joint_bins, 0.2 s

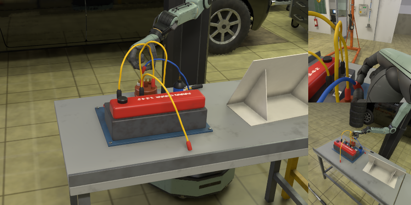R joints 51 3 88 -16 -37 60, 466 -475 178, 54 -18 -82, -7 -98 17, 2, tips 24 40 129, 29 68 131, 8 54 76, -14 51 67. Torso joints 835. Base. Camera 1935 -1005 843, -83 33 -46, 36 93 2

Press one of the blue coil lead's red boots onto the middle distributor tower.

129 130 127 145 117 137 0 128 128 128 128 128 128 128 128 128 128 128 128 128 128 128 128
